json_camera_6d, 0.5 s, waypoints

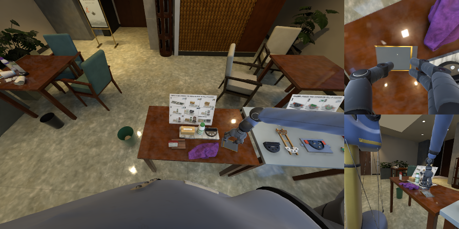R 494 222 966, 0 59 81, -90 -35 26, 39, tips 0 -32 176, 15 30 178, -15 30 178. Base. Camera 1742, -1 -60 -80
{"arm": {"position": [0.494, 0.222, 0.966], "rotation": [-0.437, 0.723, -0.535, -0.899, -0.354, 0.256], "gripper": 0.039, "thumb": [0.000, -0.032, 0.176], "index": [0.015, 0.030, 0.178], "middle": [-0.015, 0.030, 0.178]}, "base": [0.000, 0.000, 0.000]}

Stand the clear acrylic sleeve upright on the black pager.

{"arm": {"position": [0.499, 0.234, 0.974], "rotation": [-0.388, 0.742, -0.546, -0.922, -0.312, 0.231], "gripper": 0.039, "thumb": [0.000, -0.032, 0.176], "index": [0.015, 0.030, 0.178], "middle": [-0.015, 0.030, 0.178]}, "base": [0.000, 0.000, 0.000]}
